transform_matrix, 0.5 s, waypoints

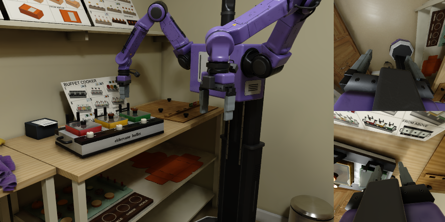R 333 -505 175, 0 1 -100, -76 -65 -1, 50. L 442 341 270, 0 0 -100, 0 -100 0, 94. Base. Camera 1033 924 472, -56 -80 -24, -82 57 1
right matrix: 0.652 -0.758 0.004 0.333 -0.758 -0.652 0.007 -0.505 -0.003 -0.008 -1.000 0.175; gripper: 0.050
left matrix: 1.000 0.000 -0.001 0.442 0.000 -1.000 -0.001 0.341 -0.001 0.001 -1.000 0.270; gripper: 0.094
base: 0.000 0.000 0.000

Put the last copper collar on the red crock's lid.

right matrix: 0.645 -0.764 -0.001 0.182 -0.764 -0.645 0.001 -0.667 -0.002 0.000 -1.000 0.160
left matrix: 1.000 0.000 0.000 0.441 0.000 -1.000 0.001 0.340 0.000 -0.001 -1.000 0.270
